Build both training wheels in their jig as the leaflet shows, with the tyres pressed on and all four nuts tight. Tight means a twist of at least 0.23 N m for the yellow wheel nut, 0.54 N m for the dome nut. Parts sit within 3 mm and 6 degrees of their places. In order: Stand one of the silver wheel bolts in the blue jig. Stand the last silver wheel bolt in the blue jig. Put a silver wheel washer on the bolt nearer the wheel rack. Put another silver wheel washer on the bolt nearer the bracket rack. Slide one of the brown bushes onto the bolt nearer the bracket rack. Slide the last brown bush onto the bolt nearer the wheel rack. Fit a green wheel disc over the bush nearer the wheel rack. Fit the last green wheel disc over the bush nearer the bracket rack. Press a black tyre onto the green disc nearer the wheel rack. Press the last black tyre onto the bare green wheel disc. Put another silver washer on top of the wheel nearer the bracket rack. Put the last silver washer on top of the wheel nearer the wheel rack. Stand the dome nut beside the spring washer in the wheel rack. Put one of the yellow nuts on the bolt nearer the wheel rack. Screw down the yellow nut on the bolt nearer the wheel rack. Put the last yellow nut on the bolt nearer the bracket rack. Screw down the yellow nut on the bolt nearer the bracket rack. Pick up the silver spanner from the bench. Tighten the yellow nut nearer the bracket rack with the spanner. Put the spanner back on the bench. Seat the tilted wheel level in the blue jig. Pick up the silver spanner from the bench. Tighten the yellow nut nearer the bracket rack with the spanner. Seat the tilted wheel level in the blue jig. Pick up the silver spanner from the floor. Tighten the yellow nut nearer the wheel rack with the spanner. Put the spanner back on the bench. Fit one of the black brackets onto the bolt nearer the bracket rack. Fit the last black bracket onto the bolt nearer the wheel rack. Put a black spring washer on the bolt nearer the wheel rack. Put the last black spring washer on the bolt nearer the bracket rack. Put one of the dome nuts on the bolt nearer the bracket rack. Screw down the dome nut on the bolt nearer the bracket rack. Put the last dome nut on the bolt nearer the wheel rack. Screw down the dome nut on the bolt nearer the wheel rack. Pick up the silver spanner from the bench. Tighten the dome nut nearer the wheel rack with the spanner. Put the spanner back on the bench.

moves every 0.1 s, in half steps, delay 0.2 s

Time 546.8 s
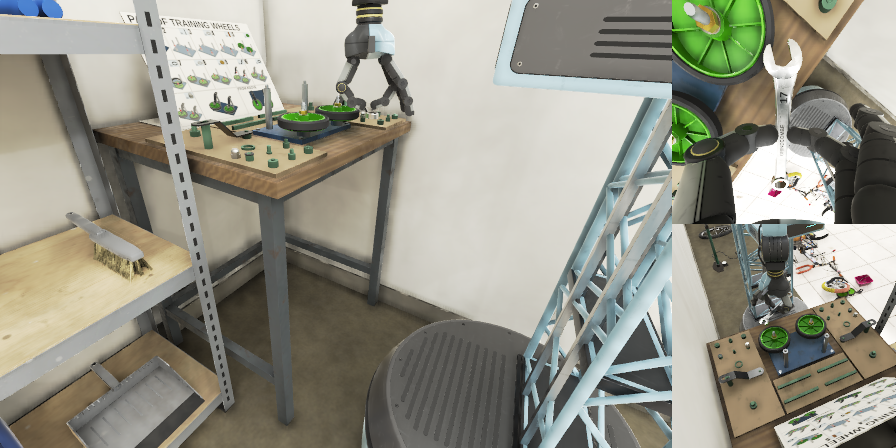C529 R524530460508600499600492504009t500481659i530594676m500514661r470595676e543355422

R517500528500464500500
R515500527500464500500
R517500528500464500500
R517500528500464500500e528502524
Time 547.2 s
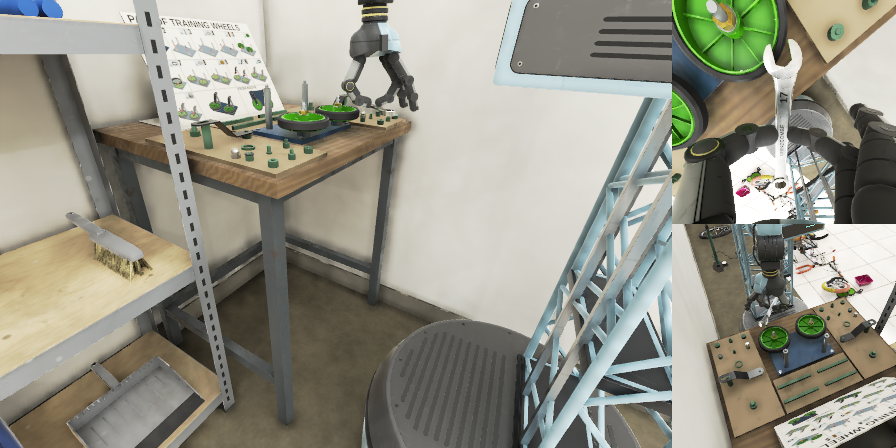C529 R527530465508600501595492529009t500481659i530594676m500514661r470594676e547355425

R515500526500464500500
R517500526500464500500
R517500526500464500500
R515500527500464500500
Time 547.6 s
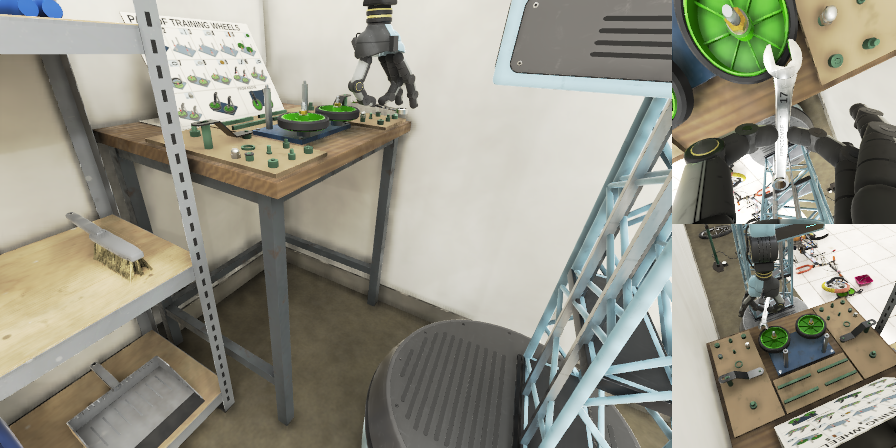C529 R531530471508600503585492553009t500481659i530594676m500514661r470594676e552356430

R517500528502464500500
R517500528502464500500
R515498526500464500500
R515498526500464500500
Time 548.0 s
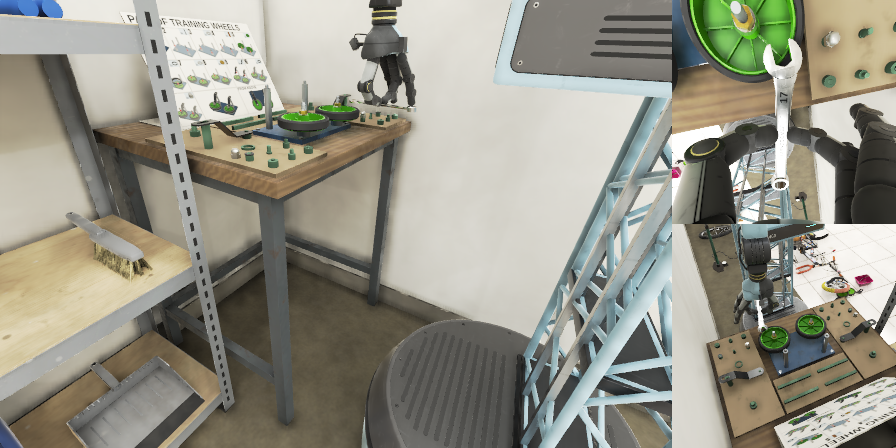C529 R534531476507600505568491573009t500481659i530594676m500514661r470594676e557357433

R517498528500464502500
R513500529500464502500
R504500529500466500500
R496500530500468500500
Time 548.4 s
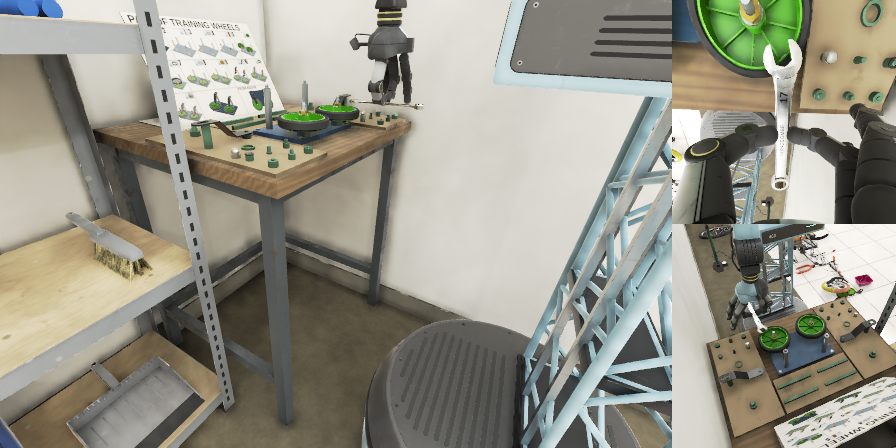C529 R537530482505600507547492588009t500481659i530594676m500514661r470594676e563357437

R492500531500468500500
R496500532500468500500e528512524
R495500534500468500500
R496500532500468500500
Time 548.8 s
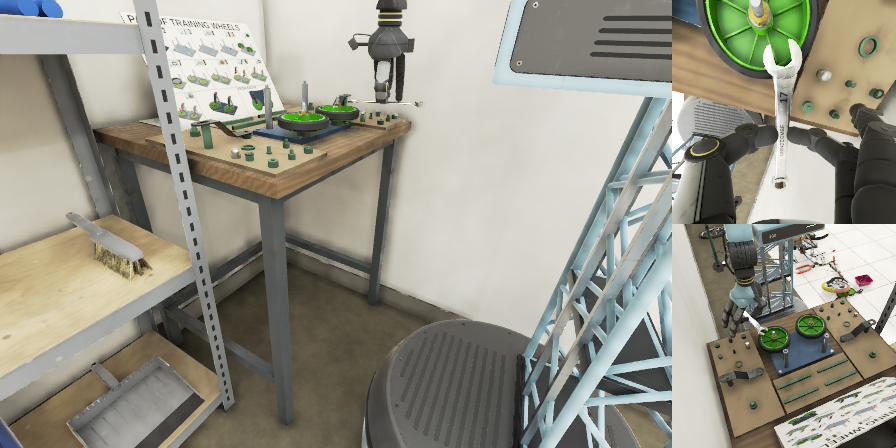C529 R536531488503600507525492597009t500481659i530594676m500513661r470594676e568360442

R496500532502468500500t500509496m500484490
R496502532502466500500
R494500531500466502500
R494502531500468502500
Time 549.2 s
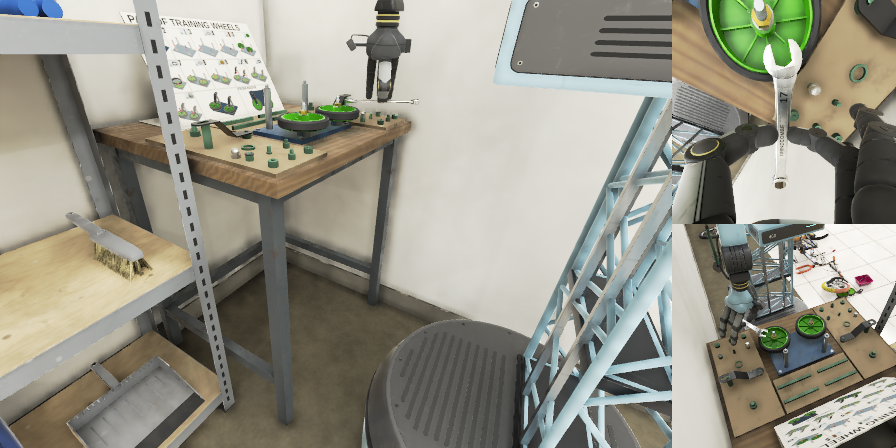C529 R535531495502600508502492600009t500481659i530594676m500513661r470594676e572362446

R496502532500468500500
R487502526500466500500
R474504515500464500500
R474506507502470500500e509516518
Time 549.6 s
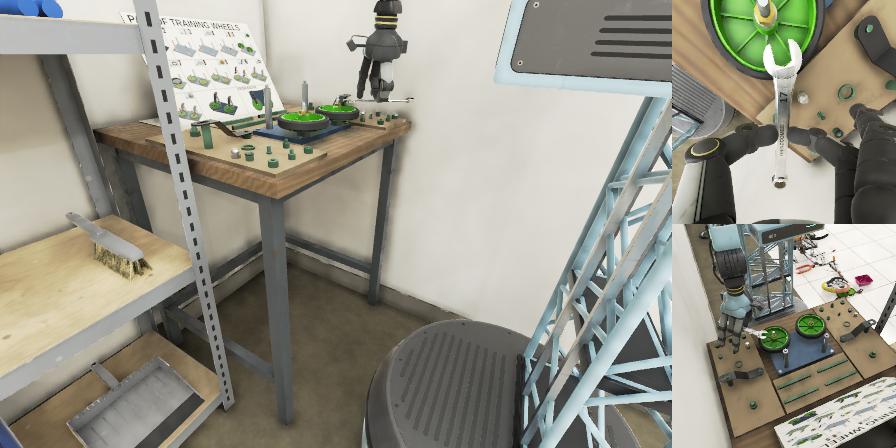C529 R534531502500600508478492597009t500481659i530594676m500513661r470594676e578366451

R484502501
R496500499
hold
hold
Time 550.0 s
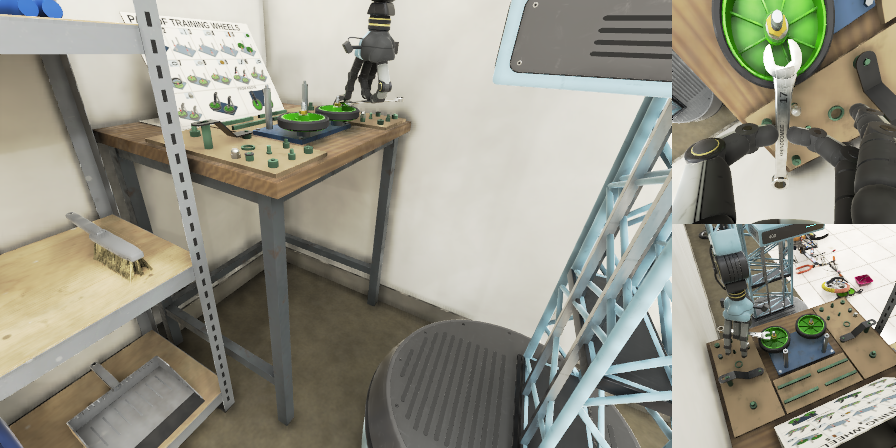C529 R530532503499600509462491592009t500481659i530594676m500513661r470594676e579367453

hold
R496498497
R493500494
R489500492498498500500
R489500492
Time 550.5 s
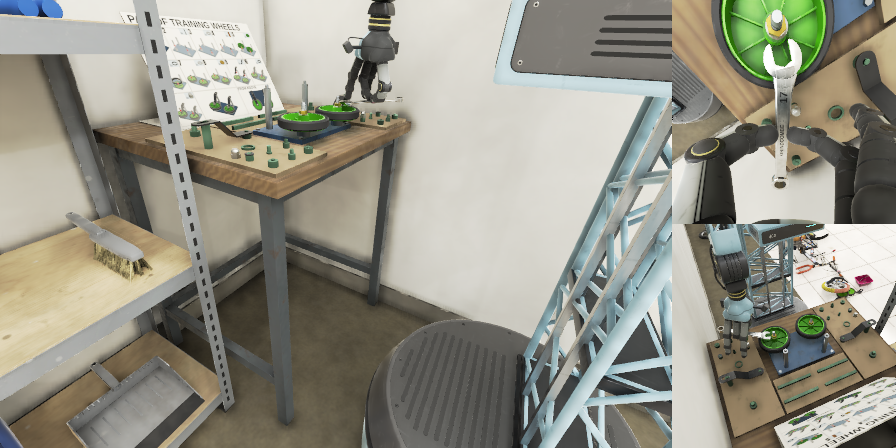C529 R529532503498600509463491592009t500481659i530594676m500513661r470594676e578367453

R489498494
R489498492
hold
hold
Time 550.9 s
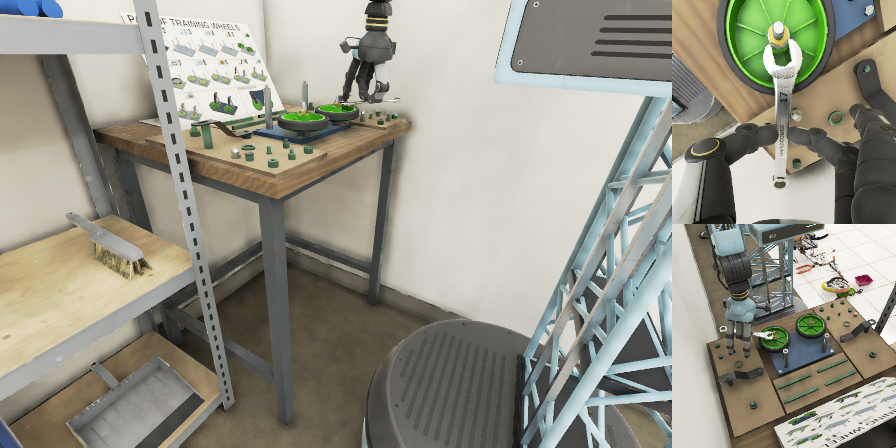C529 R527533501498600508462492592009t500481659i530594676m500513661r470594676e577368453

hold
hold
hold
R496500497
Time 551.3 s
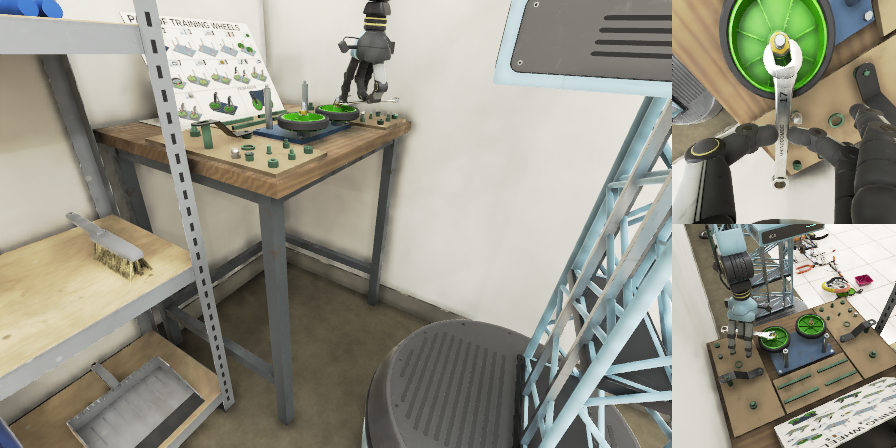C529 R527532501498600508462492592009t500481659i530594676m500513661r470594676e577367453

R493500494
R491498492
R493498494
hold
hold
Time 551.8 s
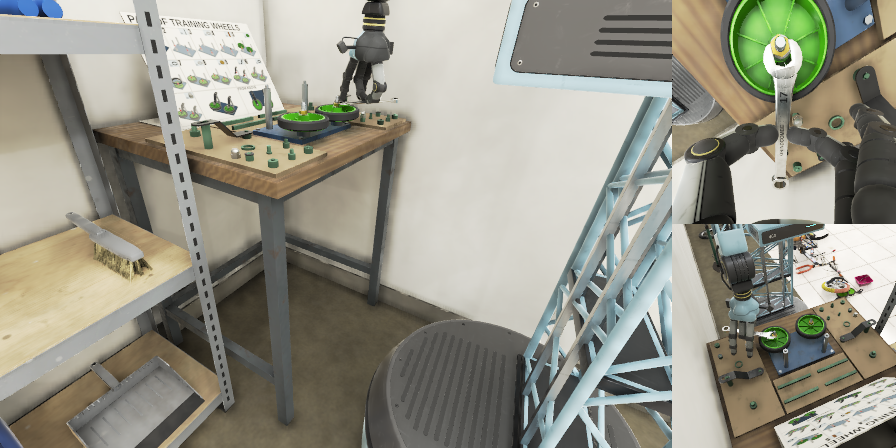C529 R525532500498600508462492592009t500481659i530594676m500513661r470594676e576367453

hold
R500498498
hold
hold
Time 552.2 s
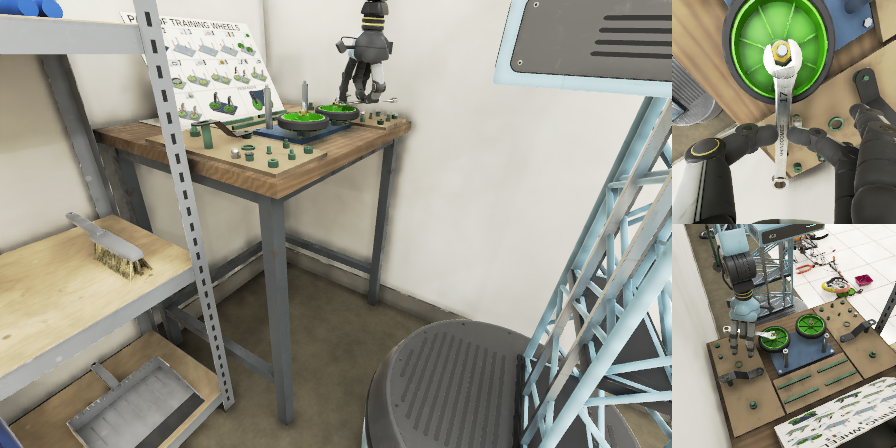C529 R525533500498600508462492592009t500481659i530594676m500513661r470594676e575367453

hold
R504498491500512500500
R506498483500524500500
R507498477500530500500
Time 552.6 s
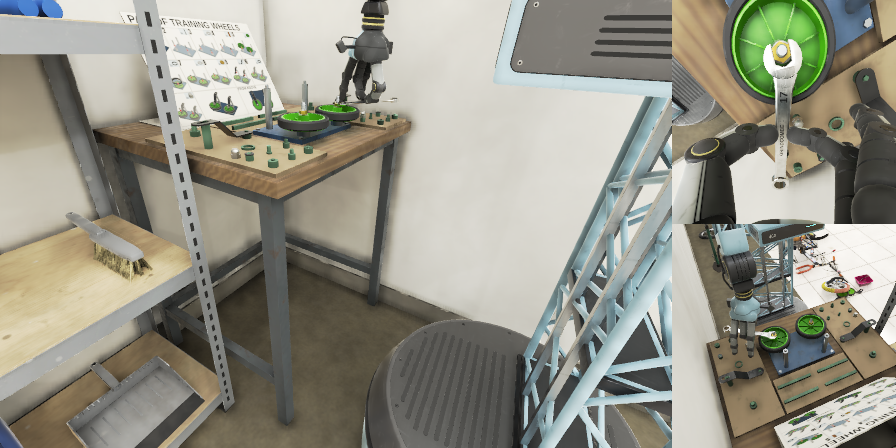C529 R525532500498600508462492592009t500481659i530594676m500513661r470594676e575367452

R507498477500528500500
R507498477500528500500
R505500476500530500500m500483489
R503498476500530500500
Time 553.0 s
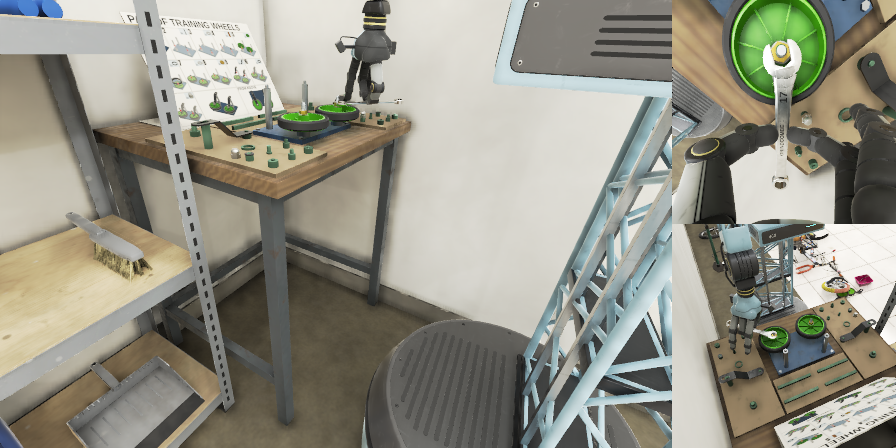C529 R527532495500600508482492598009t500481659i530594676m500514661r470594676e570364448

R503498476500528500500
R501498484500518500500
hold
hold
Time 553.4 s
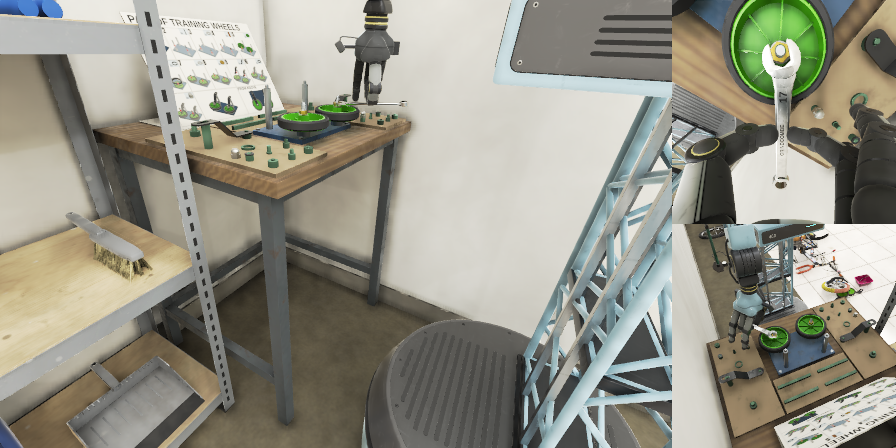C529 R527532491501600508501492600009t500481659i530594676m500514661r470594676e566362445

hold
hold
R499500494500508500500
R498498487500516500500
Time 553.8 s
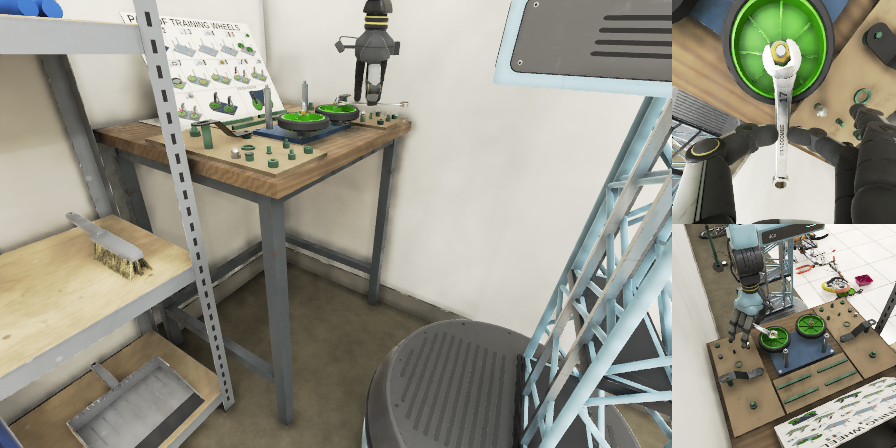C529 R527532490502600508503492600009t500481659i530594676m500514661r470594676e566362445

R497498483500520500500
R497498483500520500500
hold
R497498493
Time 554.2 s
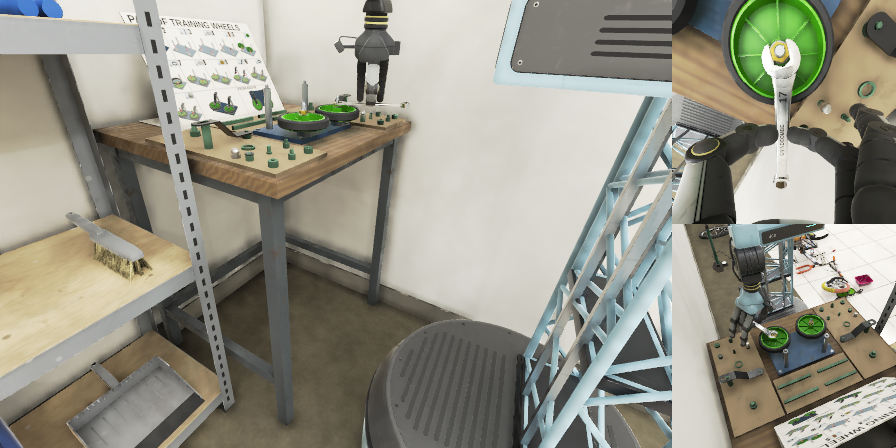C529 R527532488502600508514492599009t500481659i530594676m500514661r470594676e563361443

R496498497500502500500
hold
hold
R497498493500506500500
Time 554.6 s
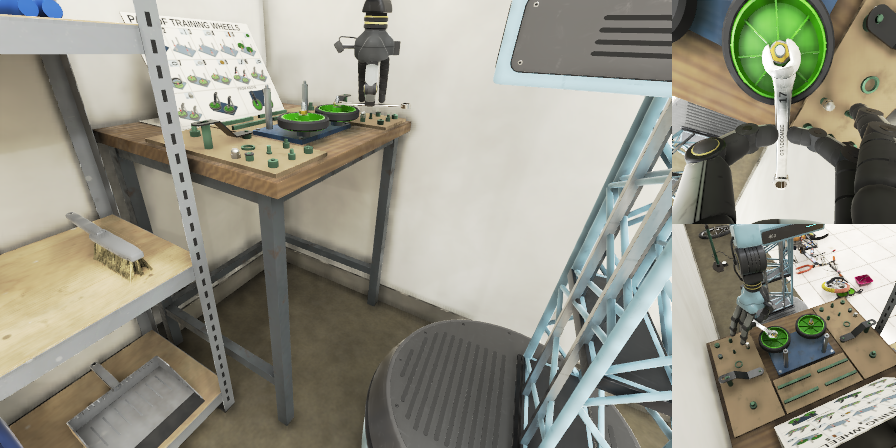C529 R527532487503600507516492598009t500481659i530594676m500514661r470594676e562361442

R496498489500514500500
R495498487500518500500
R495498487500518500500e489496492
R495498487500516500500
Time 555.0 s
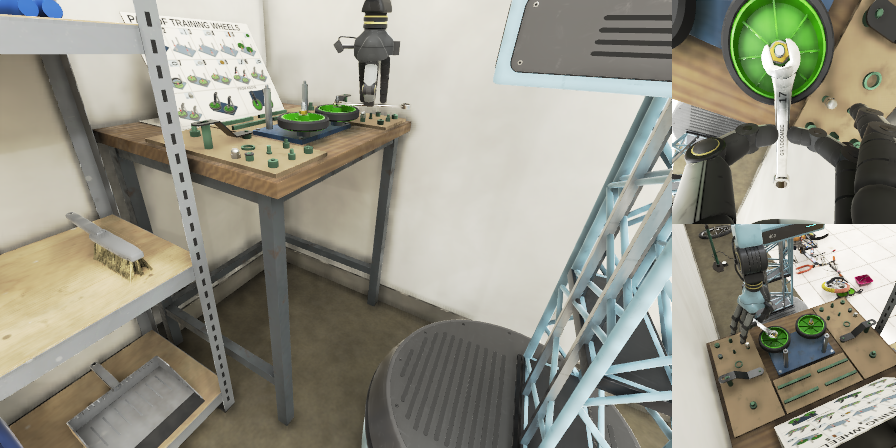C529 R527532486503600507524492597009t500481659i530594676m500514661r470594676e561361441

R495498487500516500500
hold
hold
R496500497500502500500
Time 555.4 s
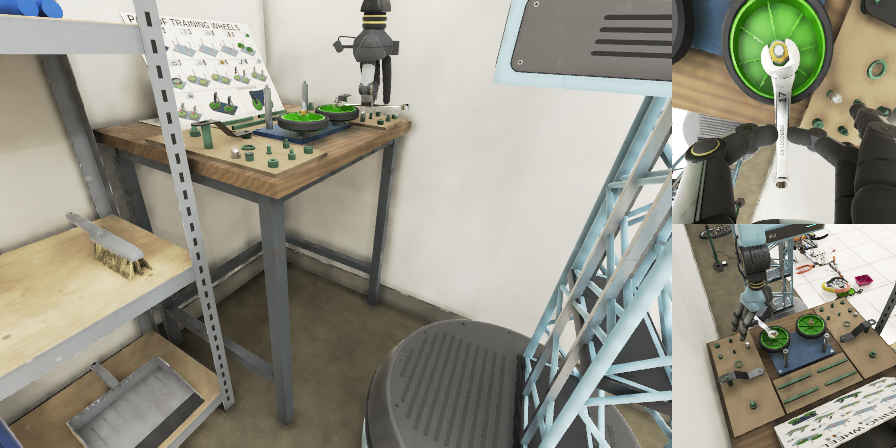C529 R527532484504600507533492594009t500481659i530594676m500514661r470594676e559360440

hold
hold
hold
hold
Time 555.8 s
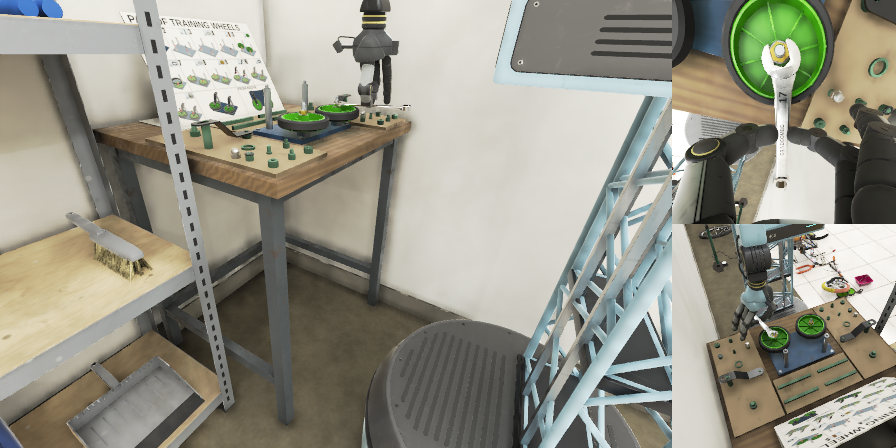C529 R527532483504600507533492594009t500481659i530594676m500514661r470594676e559360440

R495498493500508500500
R493498486500518500500
R491500482500522500500
R489500482500524500500
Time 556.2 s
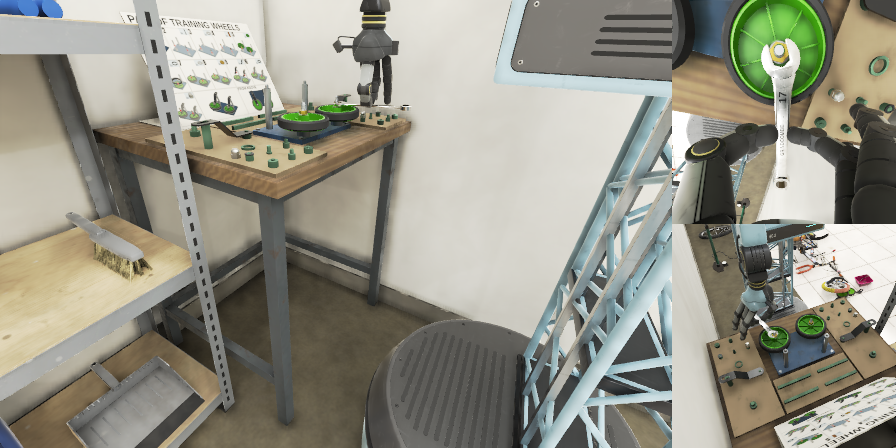C529 R526532482505600506538492592009t500481659i530594676m500514661r470594676e557360439

R489500484500524500500
R489498484502524500500
R487498483502522500500
R487498485500522500500
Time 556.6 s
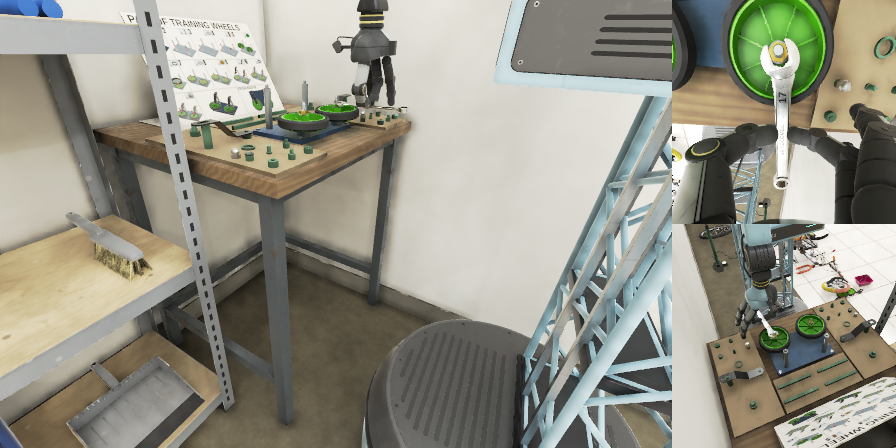C529 R525533479506600506553492585009t500481659i530594676m500514661r470594676e553359436

R490498490
R493498496500506500500
R496498499
hold
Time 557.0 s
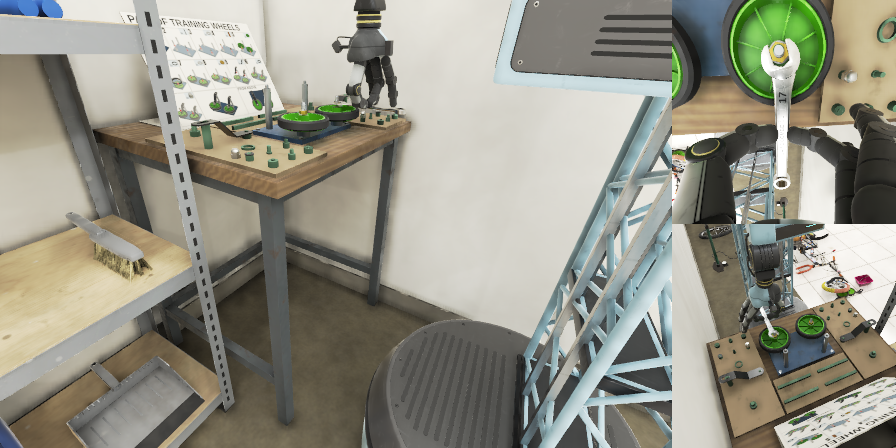C529 R524532477506600505560492579009t500481659i530594676m500514661r470594676e551359434

hold
R491498494500510500500
R488498487500520500500e491500494
R483498484500524500500
R483500482500524500500
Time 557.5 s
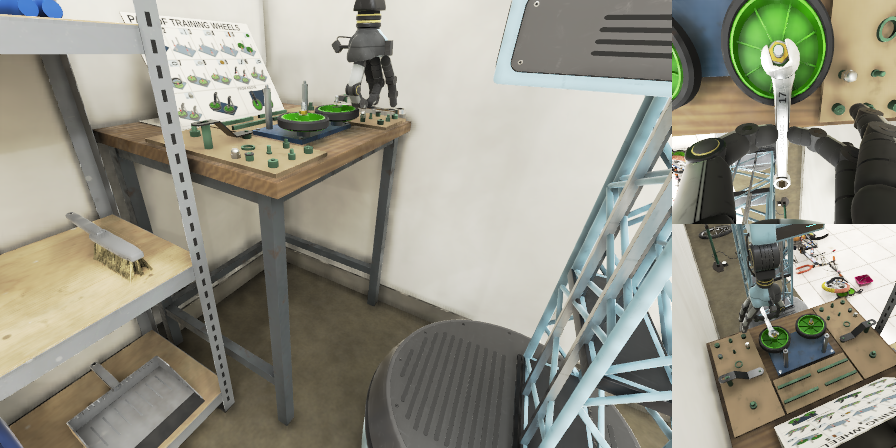C529 R523532476507600505564492577010t500481659i530594676m500514661r470594676e550359434

R481500482500524500500
R480498480502524502500
R477496481502524502500t500508494m500482491
R476496479500526502500
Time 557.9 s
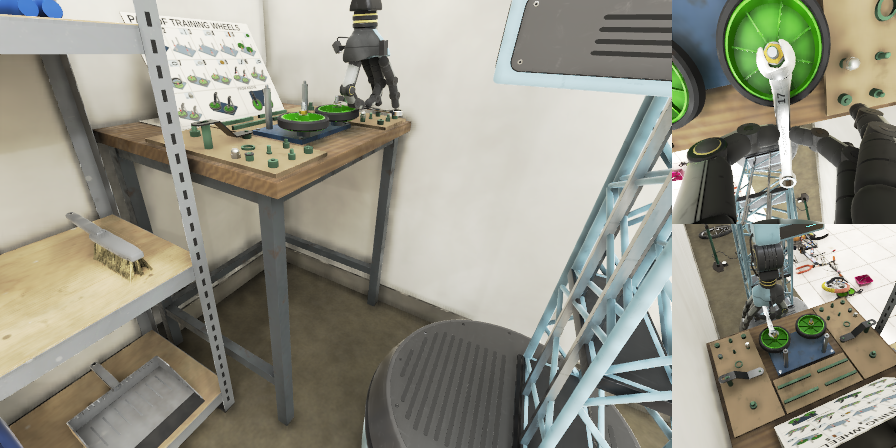C529 R522533474508600504575491565011t500483660i530594676m500517662r470594676e547359432

R474498478500526500500
R475502481500524500500t500502498m500476486
R479502482
R485502485500506502500
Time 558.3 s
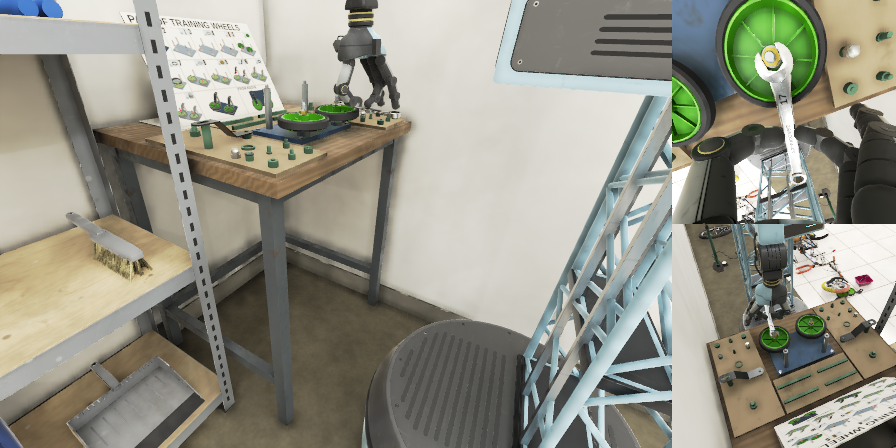C529 R519532472508600503585491551011t500490654i530594676m500524666r470594676e543359430

hold
hold
hold
hold
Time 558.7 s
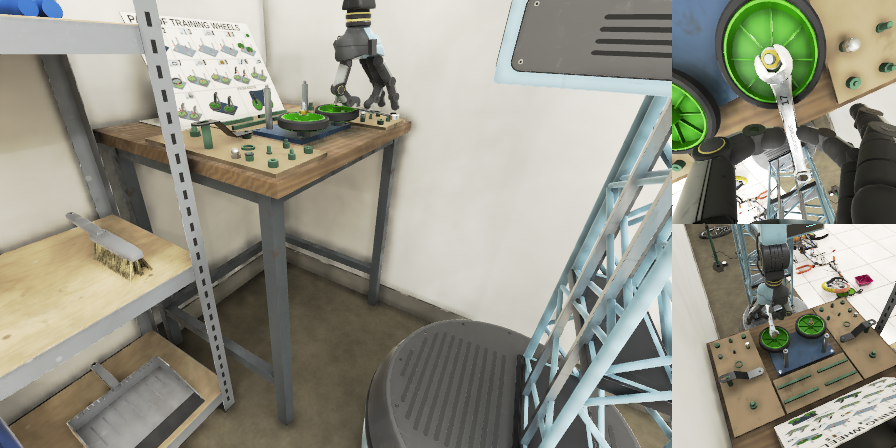C529 R518532472508600503588491548013t500490654i530594676m500526666r470594676e543359429

hold
hold
hold
hold
hold
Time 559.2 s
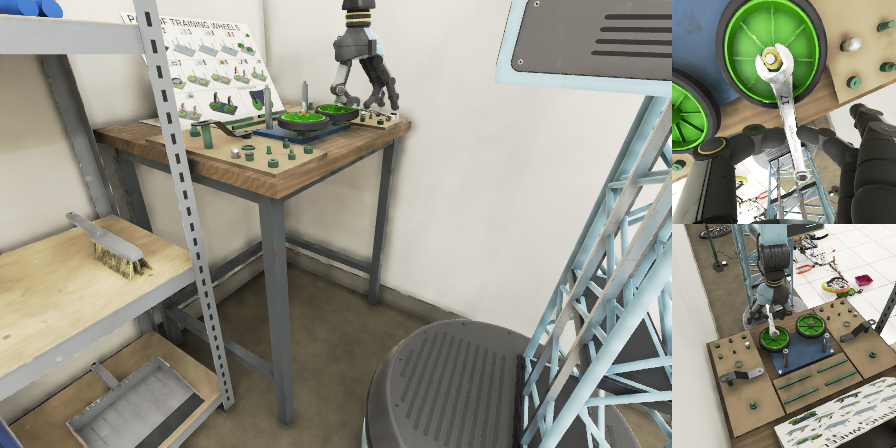C529 R518532472508600503588491548013t500490654i530594676m500526666r470594676e543359429

hold
hold
R488500489
hold
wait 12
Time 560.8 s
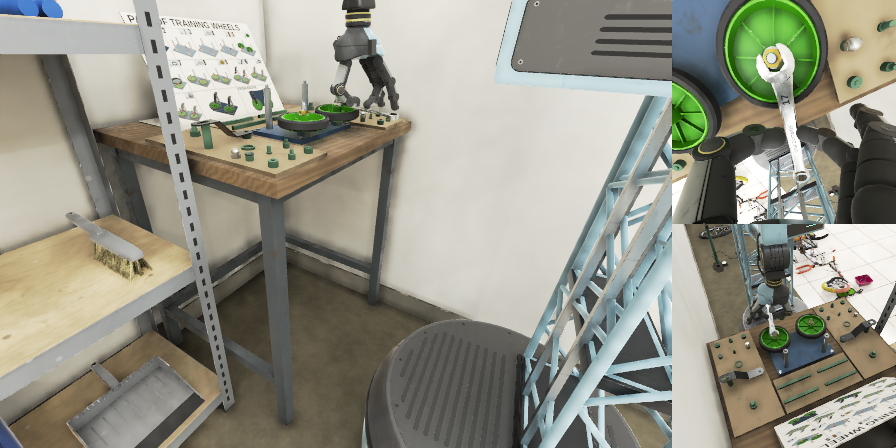C529 R518532471508600503588491548012t500490654i530594676m500526666r470594676e543359429

hold
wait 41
R493500493498494500500
R497500495498488500500
R500500498500484502500
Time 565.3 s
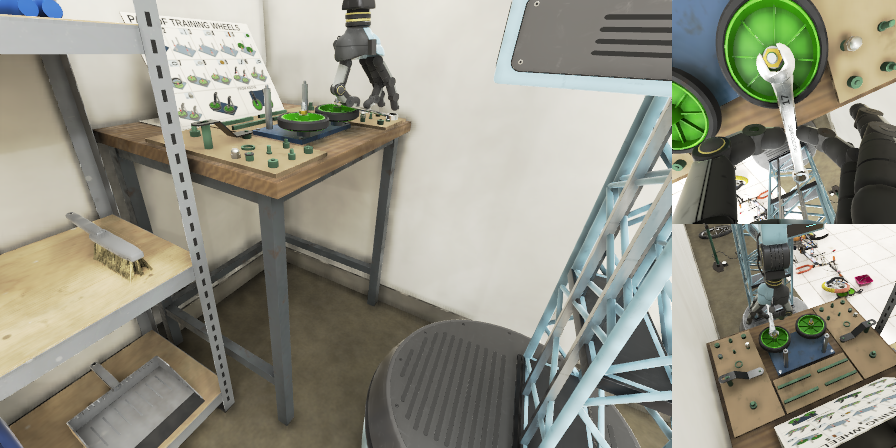C529 R518532471508600503587491549012t500490654i530594676m500525666r470594676e543359429

R500500500500484502500
R502500502500484502500
R500500502500484500500m500477487
R500498502500484500500m500479488
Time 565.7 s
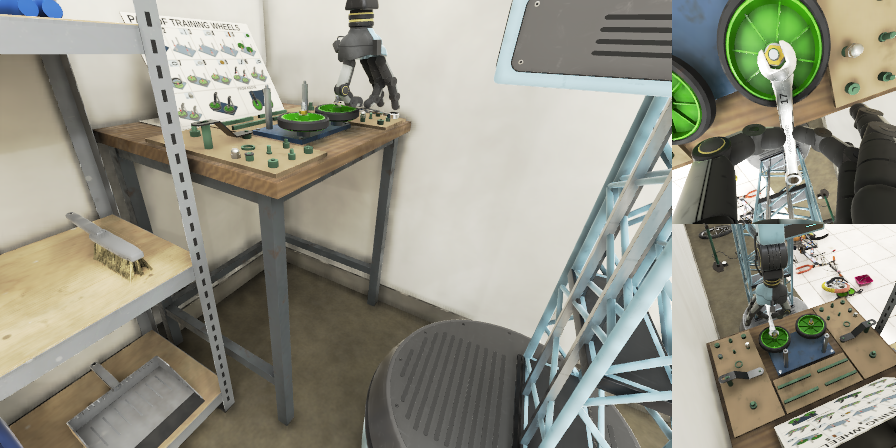C529 R520533473508600503581492558006t500490654i530594676m500519664r470594676e545359431

R500498502500486500500
R498498502500490500500
hold
hold
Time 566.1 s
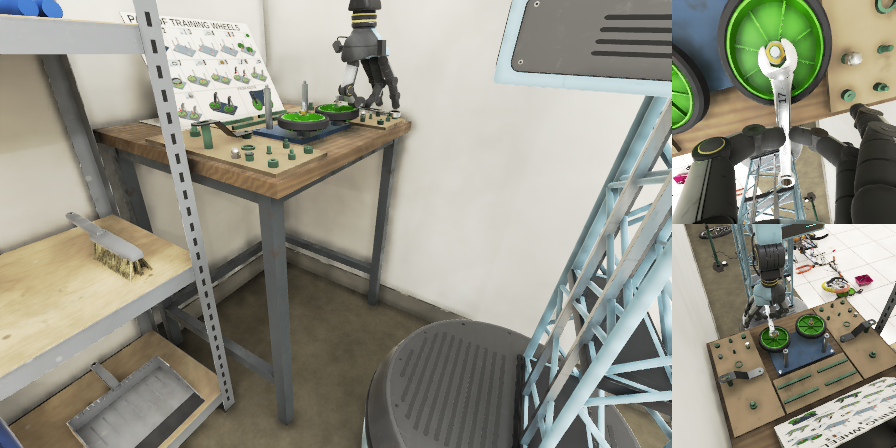C529 R522533474507600504575492565002t500490654i530594676m500515662r470594676e547359432

hold
hold
hold
R489500492500504500500
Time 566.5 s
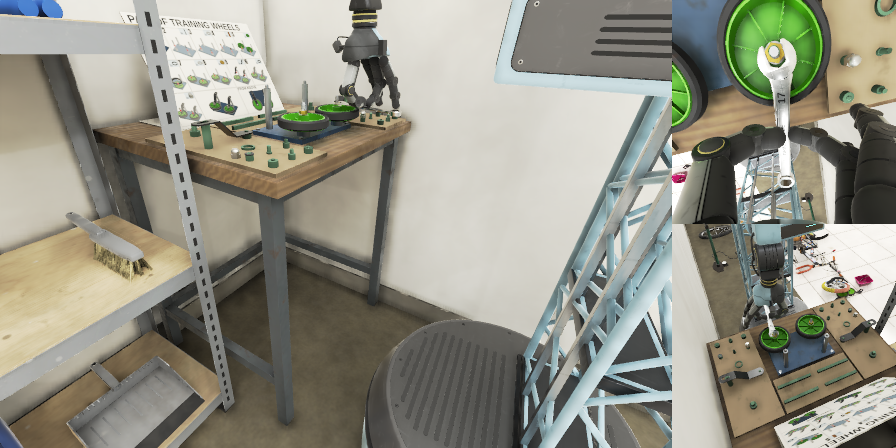C529 R522532474508600504575492566002t500490654i530594676m500515662r470594676e547359432

R487500491500508500500
R487500491
hold
Rt500498501i500508496m500486492r500508496
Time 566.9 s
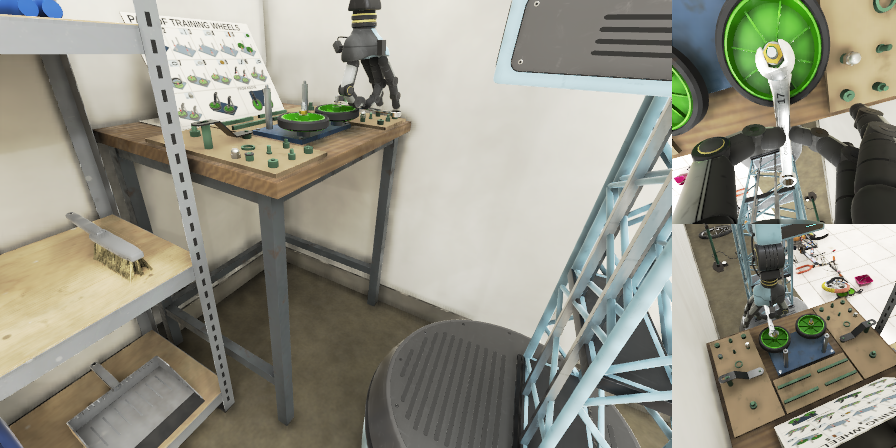C529 R521532474508600504577492563003t500490654i530594676m500516663r470594676e546359432

Rt500494503i500517491m500494495r500517491
Rt500492504i500527483m500499497r500525484
Rt500493503i500522485m500498497r500517489
Ri500515489m500495496r500514490
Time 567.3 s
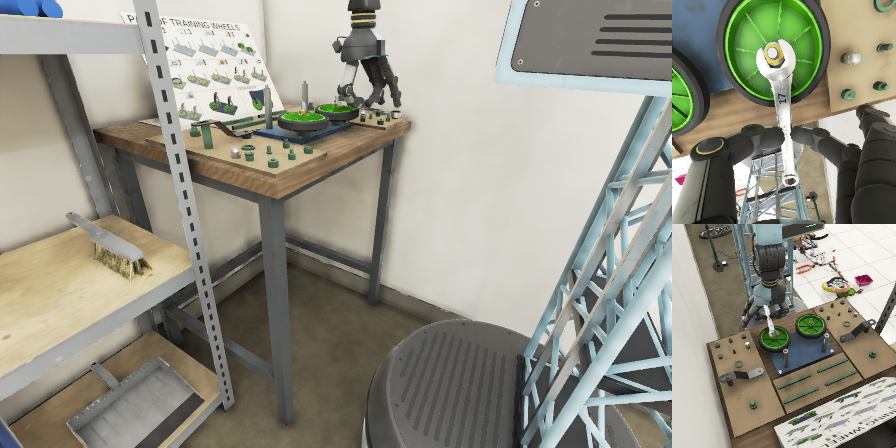C529 R521532473508600504577492563012t500486656i530610668m500521663r470609668e546359431

Rm500492495r500508494
Rm500489494r500506495
Rm500487493r500502498
Rm500486492r500503497
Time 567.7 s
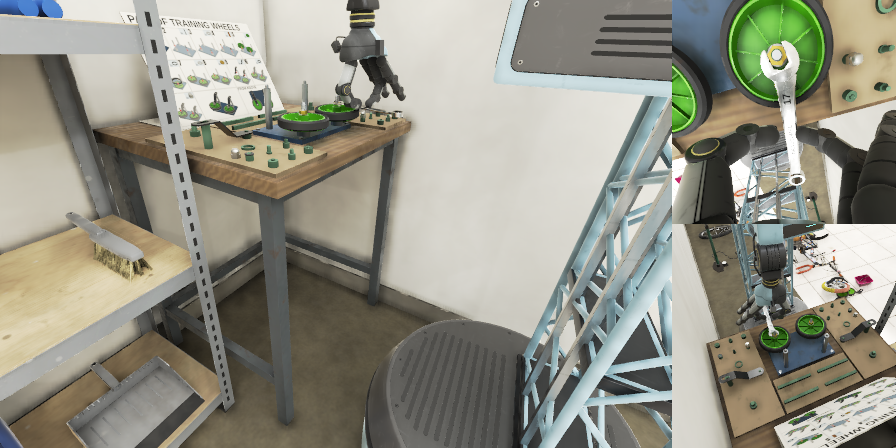C529 R520532473508600504577492563020t500482657i530624658m500525664r470623659e546359431

Ri500502498m500484491
Rm500483491
Rm500482491
Rm500482490
Rm500481489
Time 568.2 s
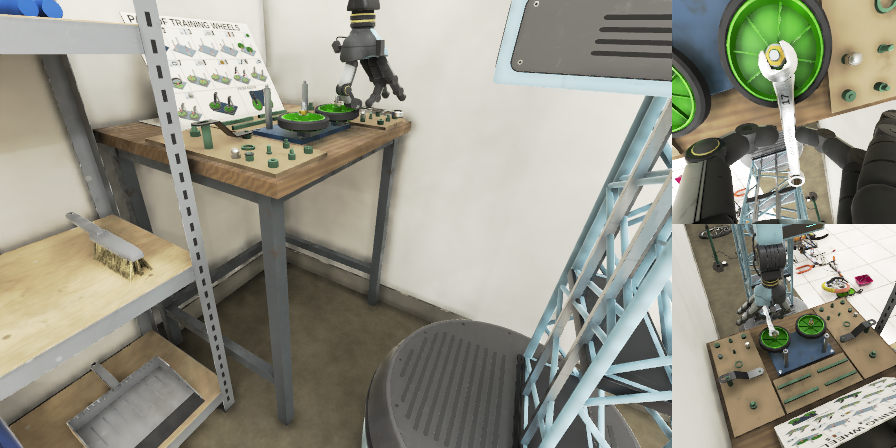C529 R521533474508600504577492563018t500481658i530623659m500523662r470622659e546359432

Rm500480489
R493498493502498500500m500480489
R493498493503494496500m500479488
R493498493505490495500e483500484
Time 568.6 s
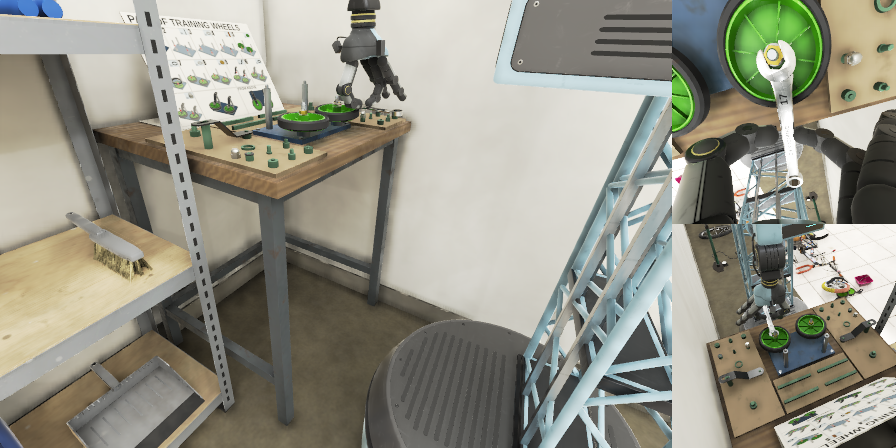C529 R521533474508600504577491563016t500481658i530623659m500521661r470622659e546359431

R493500493506488493500m500479488
R493500493507488493500
R493500493507488493500m500479487
R492500490507488493500
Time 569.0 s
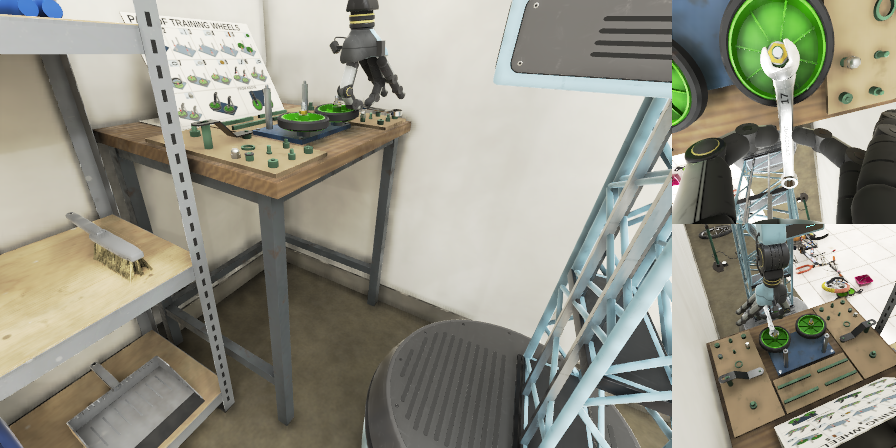C529 R521533474511599508572486568014t500481658i530623659m500519661r470623659e542359428

R494500491506488493500m500479487
R493500493505490495500
hold
Rm500480487
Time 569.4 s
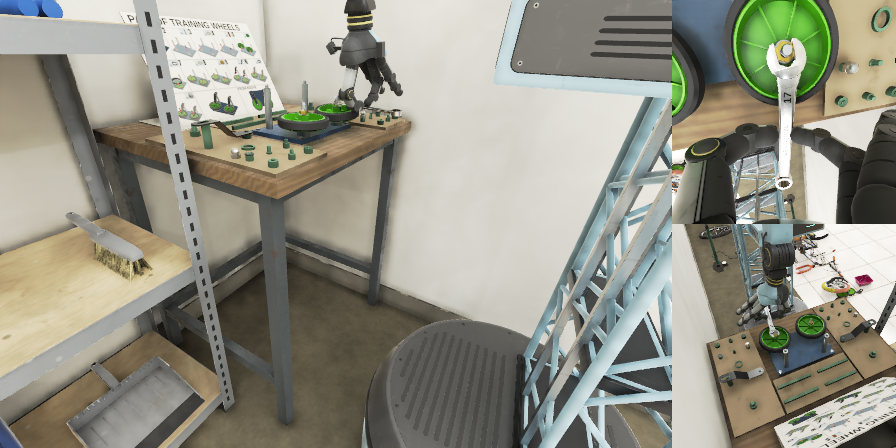C529 R521533473514598513566481573013t500482658i530623659m500518661r470623659e537359425

R491498492
hold
hold
Rm500480486
hold
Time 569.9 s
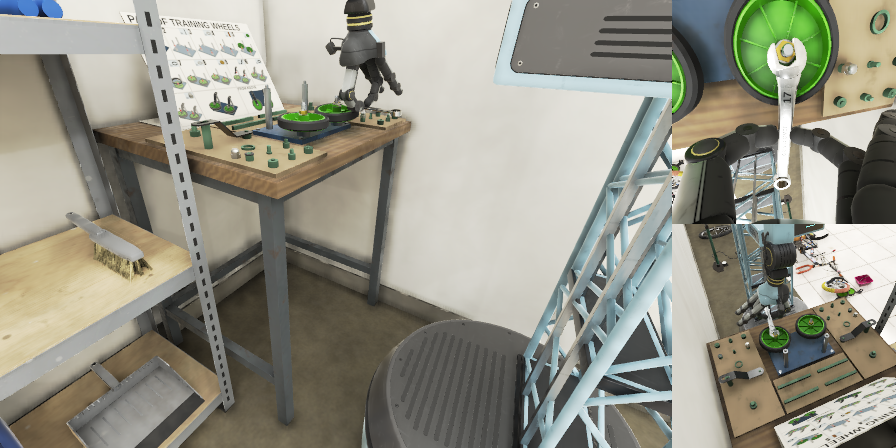C529 R522533473514598514565480573012t500482658i530623659m500517661r470623659e537359424

hold
Rt500503500i500502498m500493496r500502498
Rt500504500m500498499
Rt500504500m500499499
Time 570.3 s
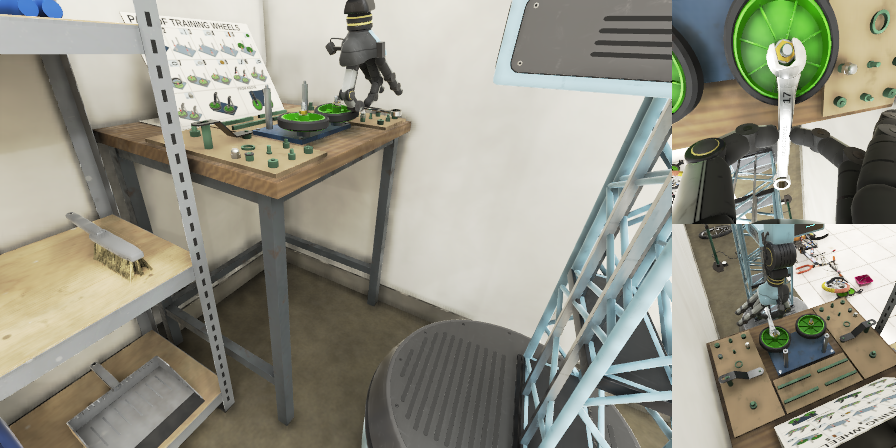C529 R521533473514598514565480573012t500482658i530623659m500517660r470622659e537359424

Rt500504500m500497498
Rt500504500m500496497
Rm500496497
Rt500503500
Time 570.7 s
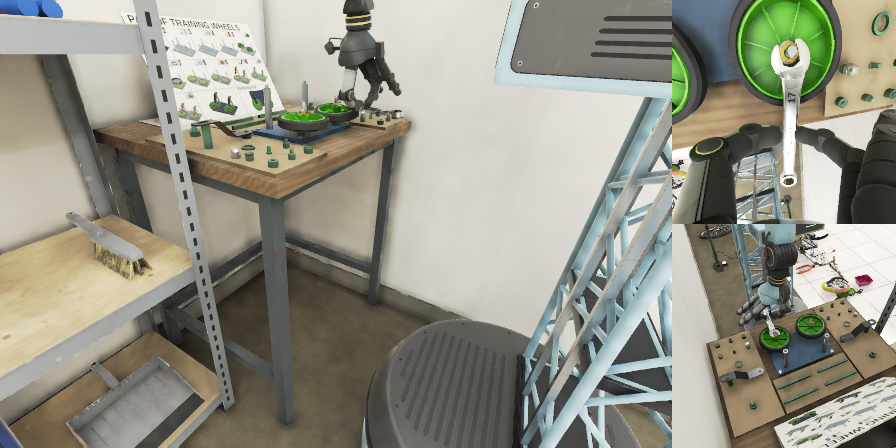C529 R521533473514598514565480573014t500487658i530622660m500524663r470622660e536359424

Rm500496497
Rt500502500
Rt500502500m500495497
Rt500498500m500494496
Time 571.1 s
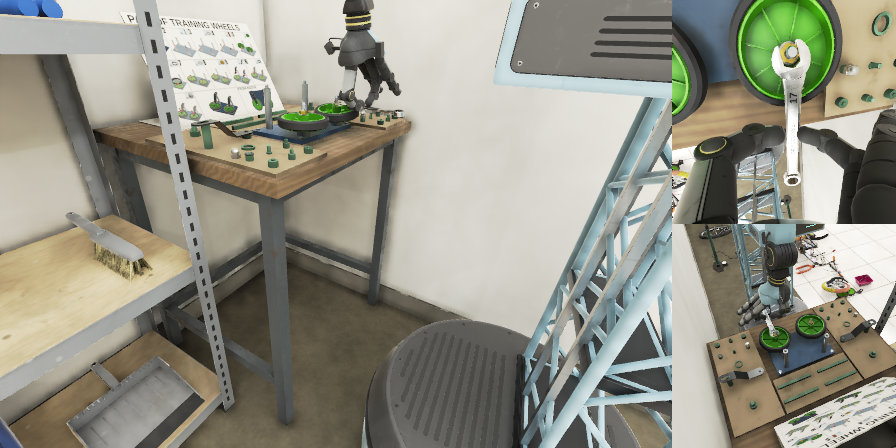C529 R521533473514598514565480573015t500489658i530622660m500527663r470622660e536359424

Rt500500498i500501499m500489494r500501499
Rt500502497i500497502m500484492r500497502
Rt500505496i500493506m500481490r500494505
Ri500492506r500492506
